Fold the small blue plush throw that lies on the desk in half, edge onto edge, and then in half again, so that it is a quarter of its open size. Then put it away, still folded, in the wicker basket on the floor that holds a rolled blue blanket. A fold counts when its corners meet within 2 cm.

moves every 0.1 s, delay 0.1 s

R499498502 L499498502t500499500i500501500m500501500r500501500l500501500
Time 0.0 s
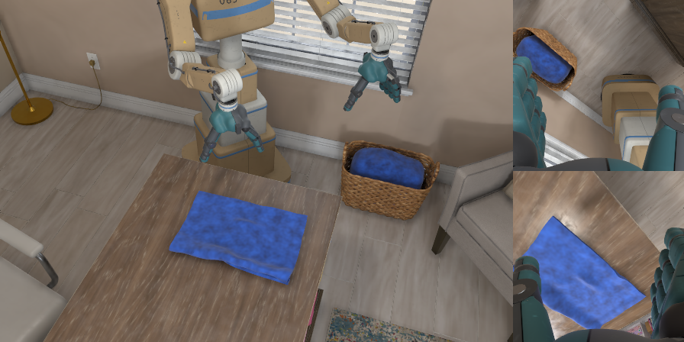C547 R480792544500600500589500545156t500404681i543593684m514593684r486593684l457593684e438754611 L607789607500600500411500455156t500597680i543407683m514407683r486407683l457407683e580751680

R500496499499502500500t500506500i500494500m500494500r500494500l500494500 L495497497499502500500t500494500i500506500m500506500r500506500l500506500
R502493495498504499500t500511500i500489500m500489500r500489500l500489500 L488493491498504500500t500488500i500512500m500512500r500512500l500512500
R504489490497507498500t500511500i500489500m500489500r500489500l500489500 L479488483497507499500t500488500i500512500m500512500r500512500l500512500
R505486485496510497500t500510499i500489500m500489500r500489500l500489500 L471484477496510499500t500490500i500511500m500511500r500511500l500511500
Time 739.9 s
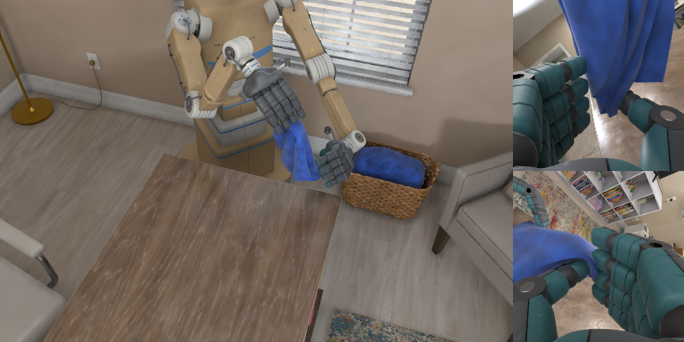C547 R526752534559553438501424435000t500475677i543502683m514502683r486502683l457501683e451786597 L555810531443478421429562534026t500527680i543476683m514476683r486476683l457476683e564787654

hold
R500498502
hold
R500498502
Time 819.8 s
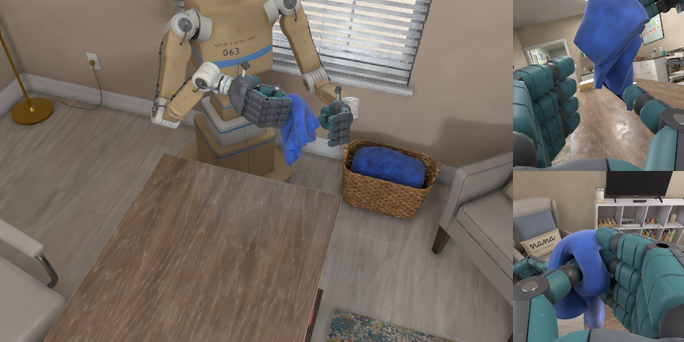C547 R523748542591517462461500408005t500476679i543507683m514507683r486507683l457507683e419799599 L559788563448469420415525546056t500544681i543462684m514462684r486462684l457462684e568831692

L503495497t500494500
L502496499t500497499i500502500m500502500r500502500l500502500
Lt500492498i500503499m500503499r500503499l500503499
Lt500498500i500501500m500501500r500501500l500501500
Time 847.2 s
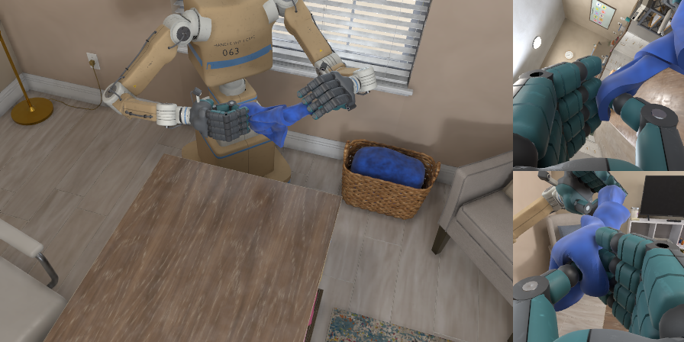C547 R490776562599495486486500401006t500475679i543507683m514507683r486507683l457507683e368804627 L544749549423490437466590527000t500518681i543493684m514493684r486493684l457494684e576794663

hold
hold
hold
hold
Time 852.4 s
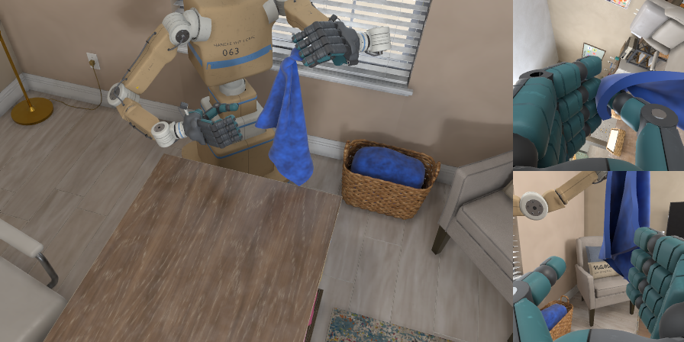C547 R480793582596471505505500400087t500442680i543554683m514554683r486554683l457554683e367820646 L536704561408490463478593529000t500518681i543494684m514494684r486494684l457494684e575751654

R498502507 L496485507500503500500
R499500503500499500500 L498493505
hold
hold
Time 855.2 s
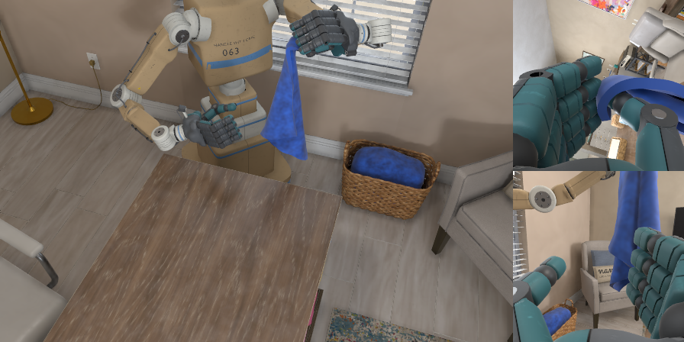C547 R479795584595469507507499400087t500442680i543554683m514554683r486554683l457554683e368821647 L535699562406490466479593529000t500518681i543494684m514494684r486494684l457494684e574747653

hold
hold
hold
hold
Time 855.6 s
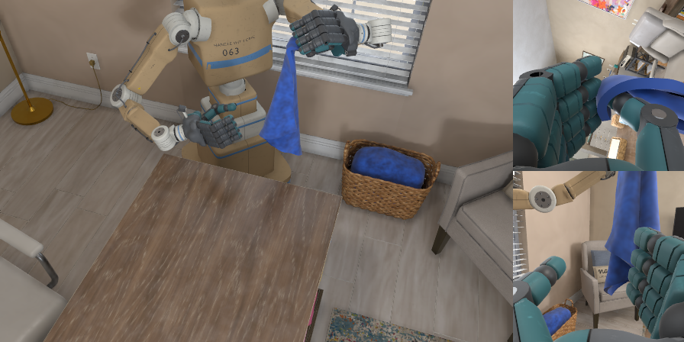C547 R479795584595469507507499400087t500442680i543554683m514554683r486554683l457554683e368821647 L535699562406490466479593529000t500518681i543494684m514494684r486494684l457494684e574747653

hold
hold
hold
hold
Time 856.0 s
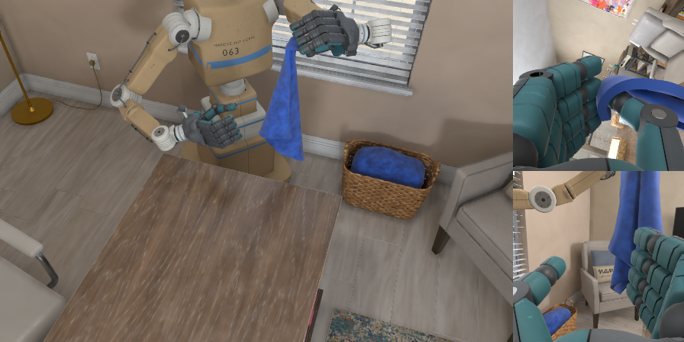C547 R479795584595469507507499400087t500442680i543554683m514554683r486554683l457554683e368821647 L535699562406490466479593529000t500518681i543494684m514494684r486494684l457494684e574747653

hold
hold
hold
hold
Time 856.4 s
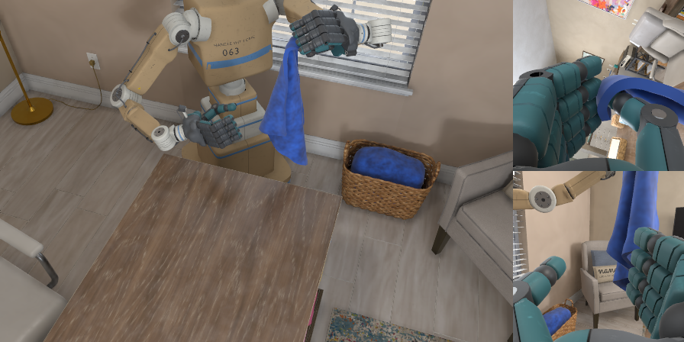C547 R479795584595469507507499400087t500442680i543554683m514554683r486554683l457554683e368821647 L535699562406490466479593529000t500518681i543494684m514494684r486494684l457494684e574747653

hold
hold
hold
hold
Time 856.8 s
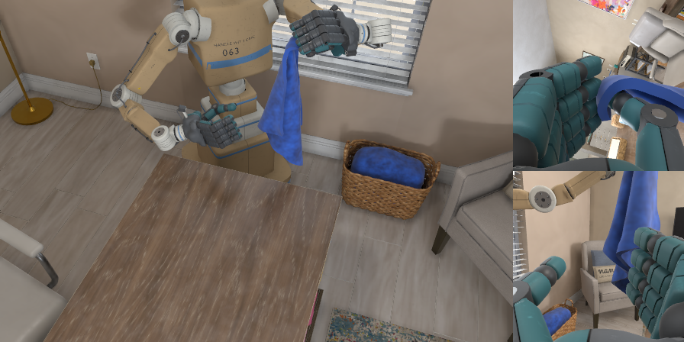C547 R479795584595469507507499400087t500442680i543554683m514554683r486554683l457554683e368821647 L535699562406490467479593529000t500518681i543494684m514494684r486494684l457494684e574747653

hold
hold
hold
hold
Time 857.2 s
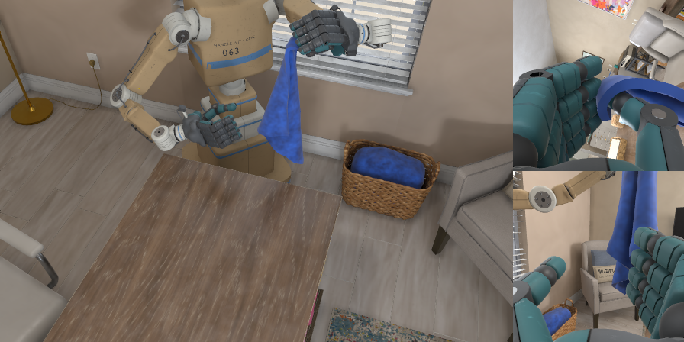C547 R479795584595469507507499400087t500442680i543554683m514554683r486554683l457554683e368821647 L535699562406490467479593529000t500518681i543494684m514494684r486494684l457494684e574747653

hold
hold
hold
hold
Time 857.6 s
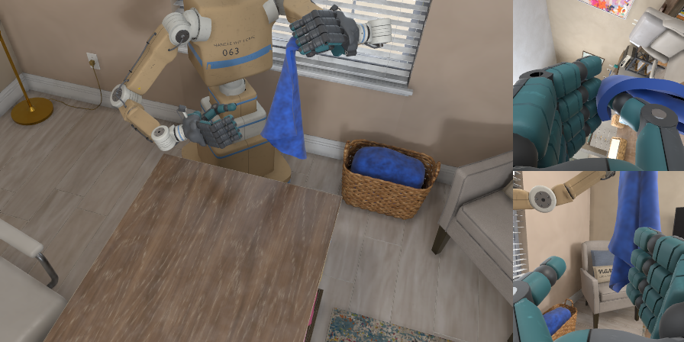C547 R479795584595469507507499400087t500442680i543554683m514554683r486554683l457554683e368821647 L535699562406490467479593529000t500518681i543494684m514494684r486494684l457494684e574747653

hold
hold
hold
hold
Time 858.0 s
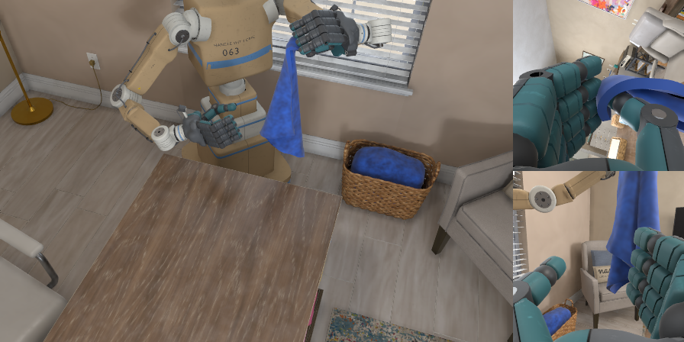C547 R479795584595469507507499400087t500442680i543554683m514554683r486554683l457554683e368821647 L535699562406490466479593529000t500518681i543494684m514494684r486494684l457494684e574747653

hold
hold
hold
hold
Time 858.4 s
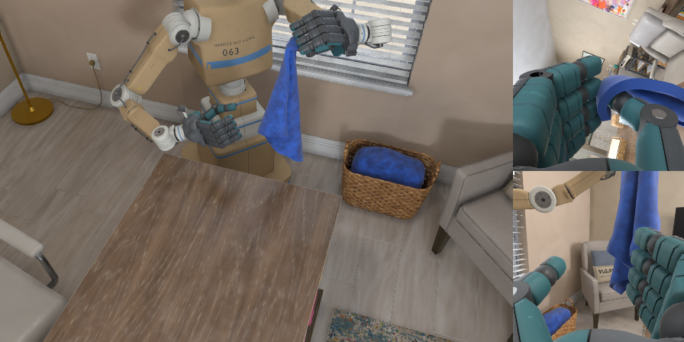C547 R479795584595469507507499400087t500442680i543554683m514554683r486554683l457554683e368821647 L535699562406490466479593529000t500518681i543494684m514494684r486494684l457494684e574747653

hold
hold
hold
hold
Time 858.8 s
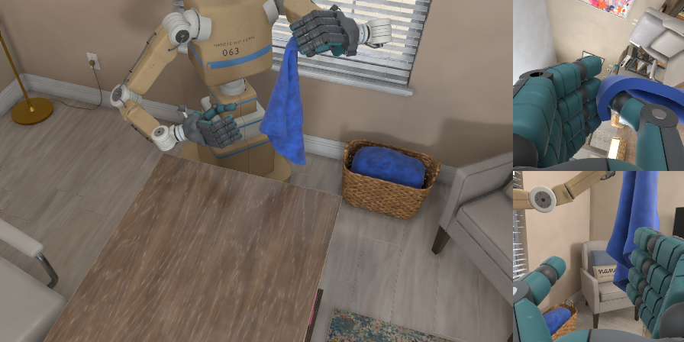C547 R479795584595469507507499400087t500442680i543554683m514554683r486554683l457554683e368821647 L535699562406490466479593529000t500518681i543494684m514494684r486494684l457494684e574747653

hold
hold
hold
hold
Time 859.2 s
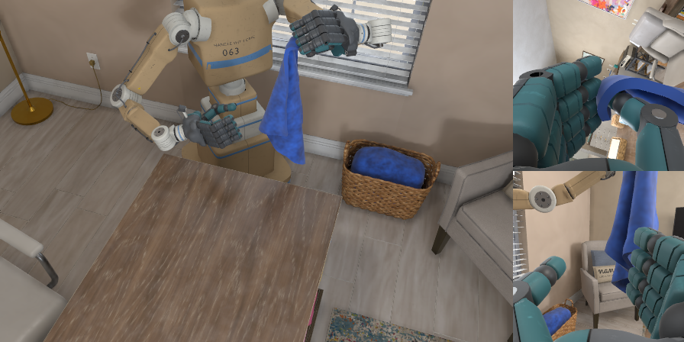C547 R479795584595469507507499400087t500442680i543554683m514554683r486554683l457554683e368821647 L535699562406490466479593529000t500518681i543494684m514494684r486494684l457494684e574747653

hold
hold
hold
hold
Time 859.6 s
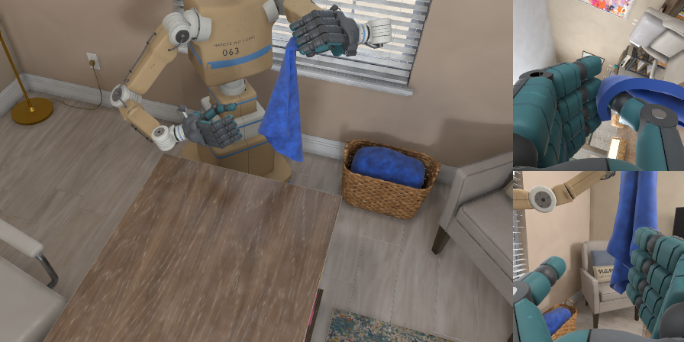C547 R479795584595469507507499400087t500442680i543554683m514554683r486554683l457554683e368821647 L535699562406490466479593529000t500518681i543494684m514494684r486494684l457494684e574747653

R504497499500502500500
R509496495500503500500
R512495493500504500500
R514495491500505500500
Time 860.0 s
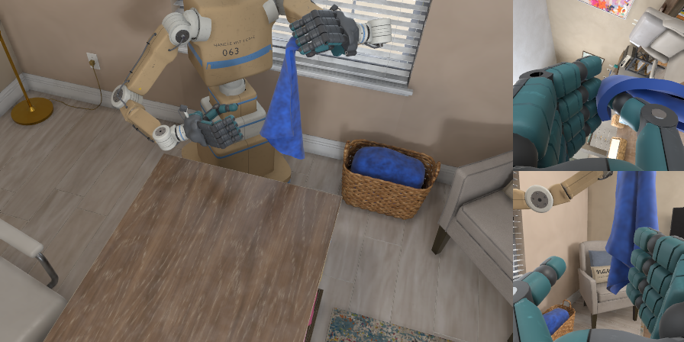C547 R481794582595469504504500400087t500442680i543554683m514554683r486554683l457554683e371823646 L535699562406490466479593529000t500518681i543494684m514494684r486494684l457494684e574747653

R514494491500506500500
R514494491500506500500
R512495492500505500500
R509495494500504500500
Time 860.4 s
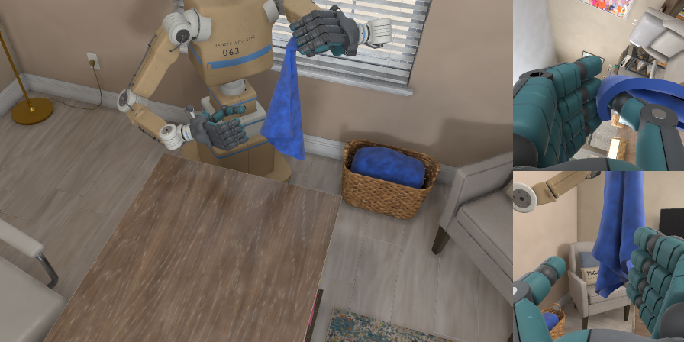C547 R488792577595468496496500400087t500442680i543554683m514554683r486554683l457554683e376827645 L535699562406490467479593529000t500518681i543494684m514494684r486494684l457494684e574747653

R505497497
hold
hold
hold
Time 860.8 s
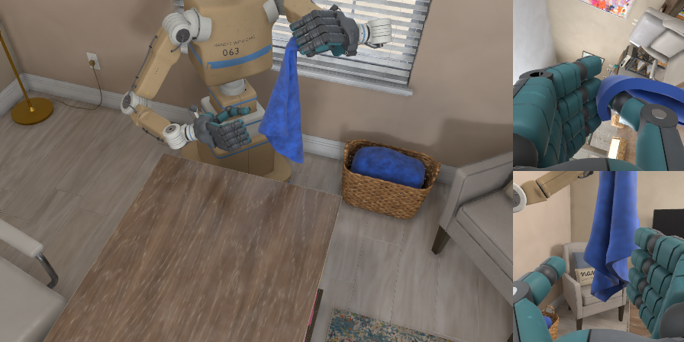C547 R489792576595468494494500400087t500442680i543554683m514554683r486554683l457554683e377827645 L535699562406490466479593529000t500518681i543494684m514494684r486494684l457494684e574747653

hold
hold
hold
hold
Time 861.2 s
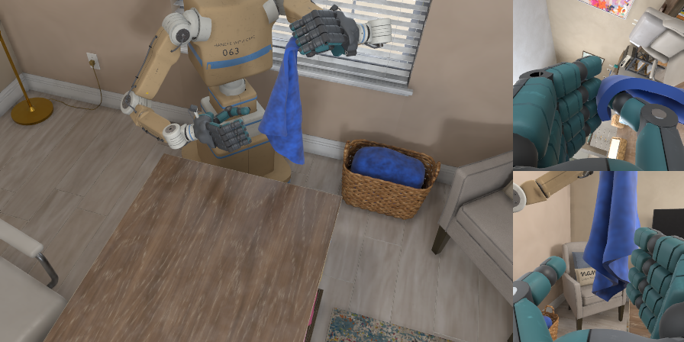C547 R489792576595468494494500400087t500442680i543554683m514554683r486554683l457554683e377827645 L535699562406490467479593529000t500518681i543494684m514494684r486494684l457494684e574747653

hold
hold
hold
hold
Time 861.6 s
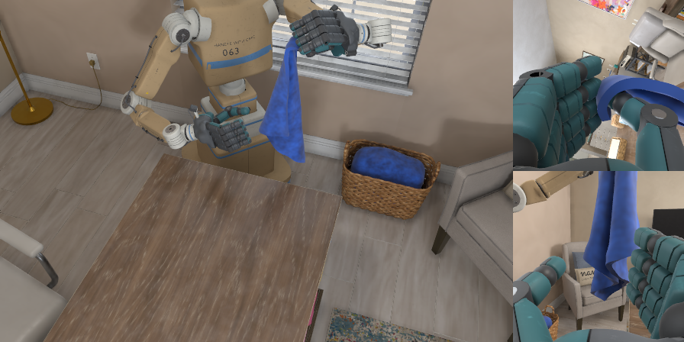C547 R489792576595468494494500400087t500442680i543554683m514554683r486554683l457554683e377827645 L535699562406490467479593529000t500518681i543494684m514494684r486494684l457494684e574747653

hold
hold
hold
hold
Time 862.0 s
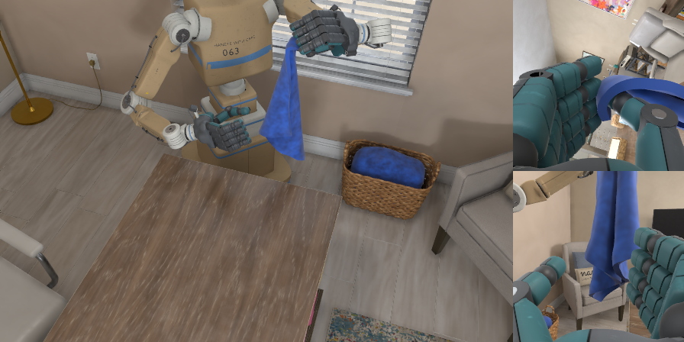C547 R489792576595468494494500400087t500442680i543554683m514554683r486554683l457554683e377827645 L535699562406490467479593529000t500518681i543494684m514494684r486494684l457494684e574747653

hold
hold
hold
L501499503495498496500
L503499502490496492500
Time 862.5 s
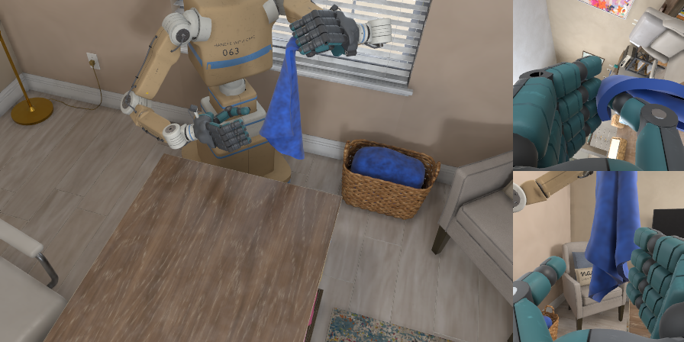C547 R489792576595468494494500400087t500442680i543554683m514554683r486554683l457554683e377827645 L535699562406490466480594528000t500518681i543494684m514494684r486494684l457494684e574747653

L504498502487494489500
L503499501485493486500
L503499501484493485500
L504499501484493486500
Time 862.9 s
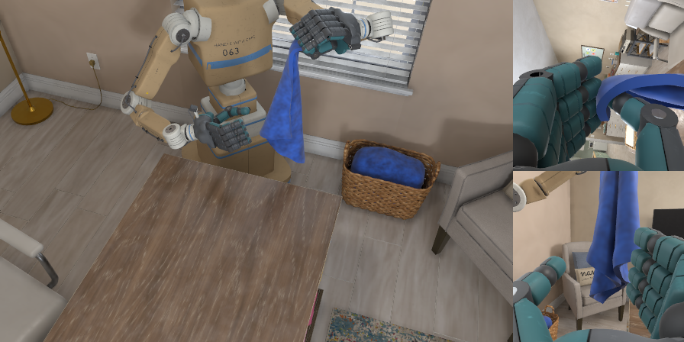C547 R489792576595468494494500400087t500442680i543554683m514554683r486554683l457554683e377827645 L536700561409499459496600506000t500518681i543494684m514494684r486494684l457494684e576746654

L505500501484492486500
L505500501484492486500
L505499501484493486500
L504499501484493486500
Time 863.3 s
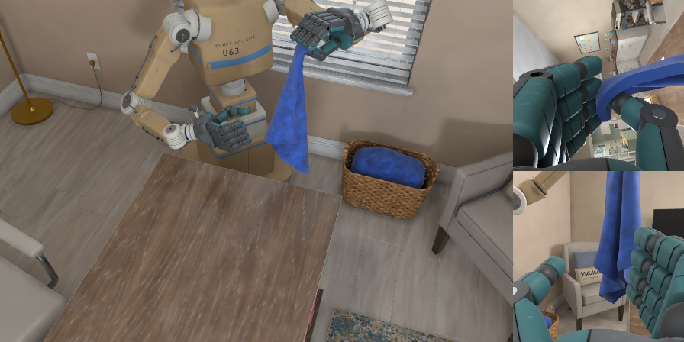C547 R489792576595468494494500400087t500442680i543554683m514554683r486554683l457554683e377827645 L538700560415506448518597482000t500518681i543494684m514494684r486494684l457494684e579750656

L504500500484493486500
L504500500484493486500
L504500500484493486500
L504500501484493486500
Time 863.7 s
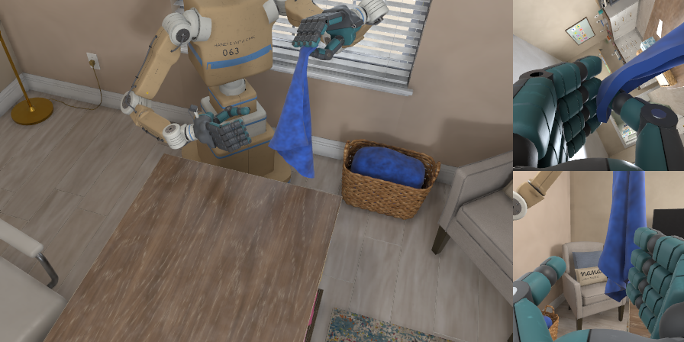C547 R489792576595468494494500400087t500442680i543554683m514554683r486554683l457554683e377827645 L540701559423510437541584463000t500518681i543494684m514494684r486494684l457494684e581755656

L504499500485493485500
L504499500486493484500
L503498500488493482500
L504499500489493481500t500473487
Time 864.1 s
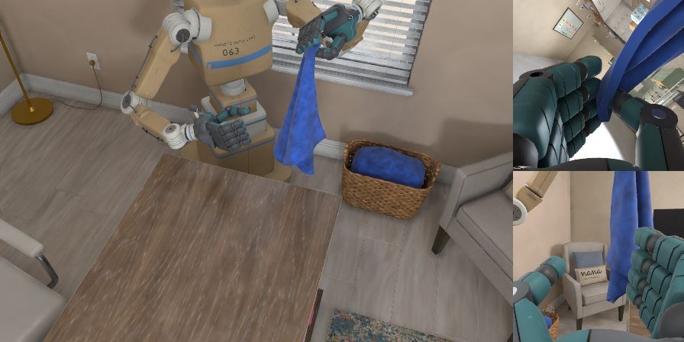C547 R489792576595468494494500400087t500442680i543554683m514554683r486554683l457554683e377827645 L542701558433511427563561452000t500518681i543494684m514494684r486494684l457494684e581758657

L503497500490493481500
L504498499492493481500
L504497500492493480500
L504498500492493480500
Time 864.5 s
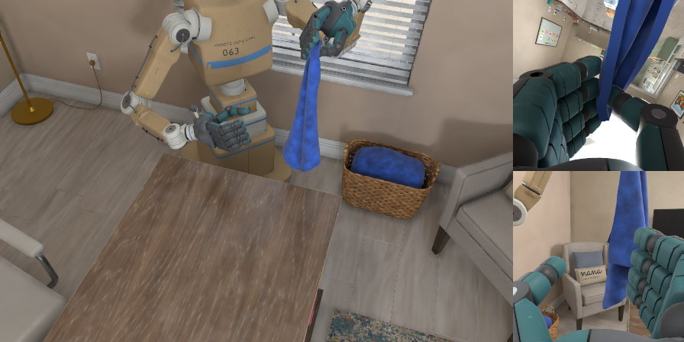C547 R489792576595468494494500400087t500442680i543554683m514554683r486554683l457554683e377827645 L544701556445518418582532453000t500518681i543494684m514494684r486494684l457494684e580758656

L503498500491493480500
L503498499491493480500
L504498499492493480500
L504498499492493480500
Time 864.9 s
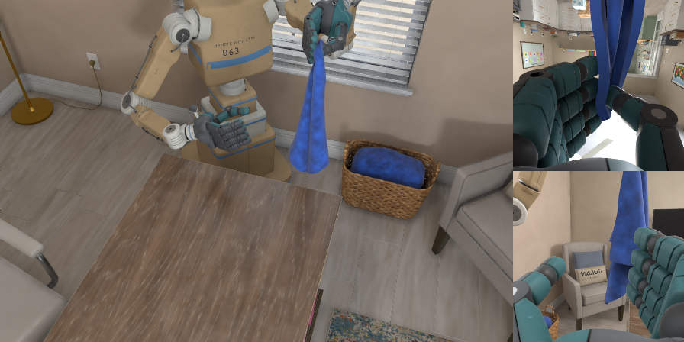C547 R489792576595468494494500400087t500442680i543554683m514554683r486554683l457554683e377827645 L545701555460521411591499459000t500518681i543494684m514494684r486494684l457494684e577759654

L503499500492493480500
L502499500492493480500
L502498500494494479500
L501498501496495479500
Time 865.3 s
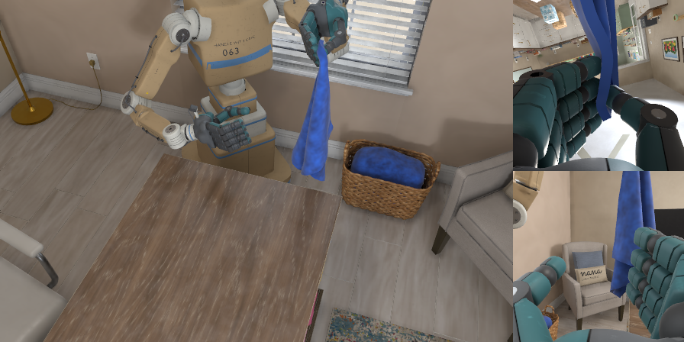C547 R489792576595468494494500400087t500442680i543554683m514554683r486554683l457554683e377827645 L547701554476519405590466471000t500517681i543494684m514494684r486494684l457494684e572762652

L500497502498496478500
L499498502499496478500
L499498502498496478500
L499498502499496478500
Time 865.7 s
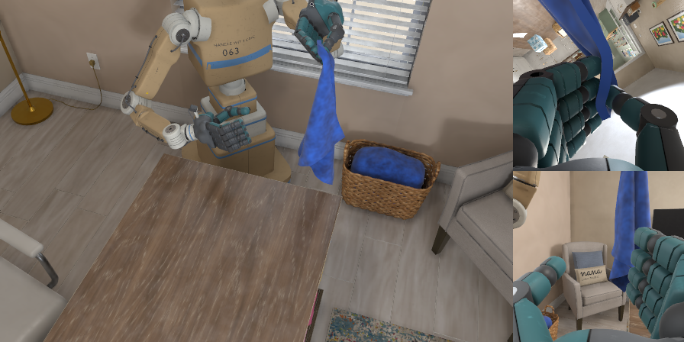C547 R489792576595468494494500400087t500442680i543554683m514554683r486554683l457554683e377827645 L547701553489522403575437477000t500517681i543494684m514494684r486494684l457494684e566762649

L499498502499496477500
L499498503499496477500
L499499502499496478500
L500498502498496479500
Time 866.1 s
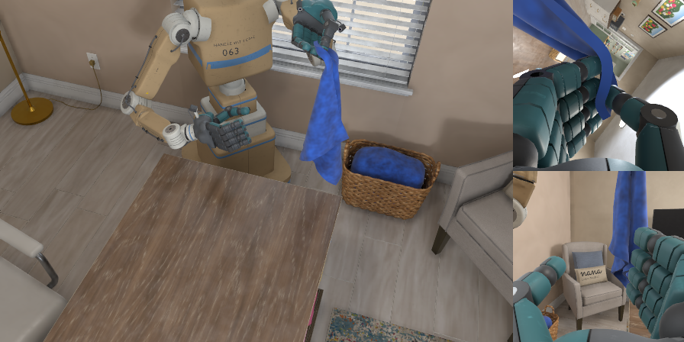C547 R489792576595468494493500400087t500442680i543554683m514554683r486554683l457554683e377827645 L547701554502521402550415482000t500517681i543494683m514494683r486494683l457494683e560763647

L500499502499497482500
L500499502499498487500
L500497502499498493500
L500498502
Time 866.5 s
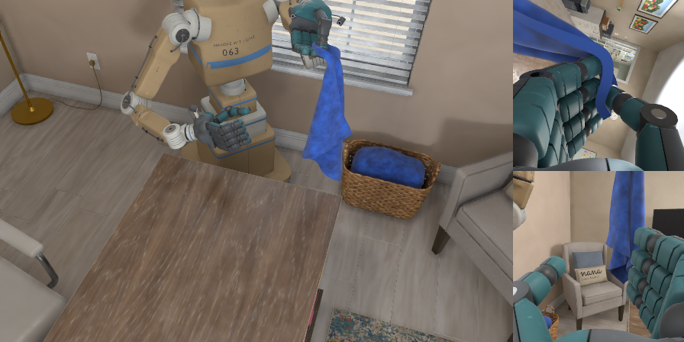C547 R489792576595468494493500400087t500442680i543554683m514554683r486554683l457554683e377827645 L547702553510518402529405486000t500517681i543494683m514494683r486494683l457494683e555765646

hold
hold
hold
hold
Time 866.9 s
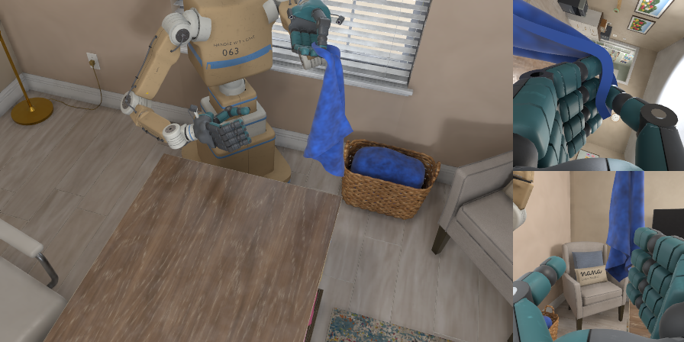C547 R489792576595468494493500400087t500442680i543554683m514554683r486554683l457554683e377827645 L547701553511518402528405486000t500517681i543494683m514494683r486494683l457494683e555765646

L501498502
L502498501
L502498501500500499500
hold
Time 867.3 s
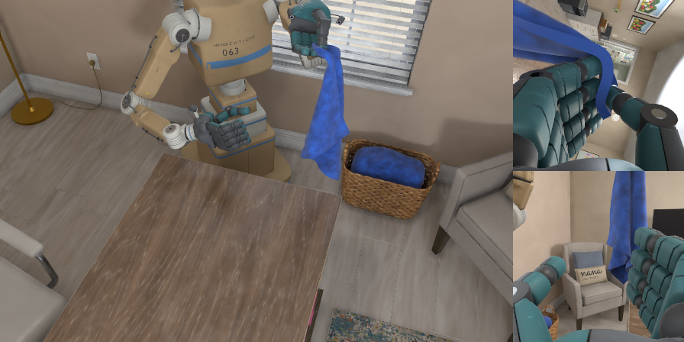C547 R489792576595468494493500400087t500442680i543554683m514554683r486554683l457554683e377827645 L547702553511518402528405486000t500517681i543494683m514494683r486494683l457494683e555765646

hold
L500497503499500500500
hold
hold
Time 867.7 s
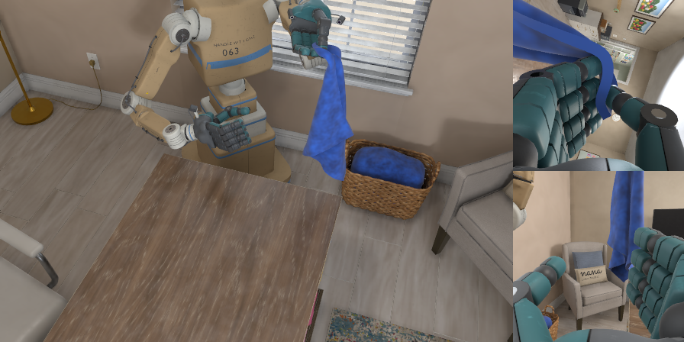C547 R489792576595468494493500400087t500442680i543554683m514554683r486554683l457554683e377827645 L547701553511517402528405486000t500517681i543494683m514494683r486494683l457494683e555765646

hold
hold
hold
hold
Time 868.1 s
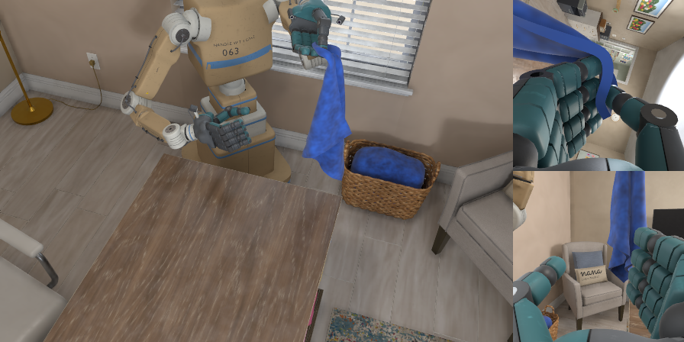C547 R489792576595468494493500400087t500442680i543554683m514554683r486554683l457554683e377827645 L547701553511517402528405486000t500517681i543494683m514494683r486494683l457494683e555765646

hold
hold
hold
hold
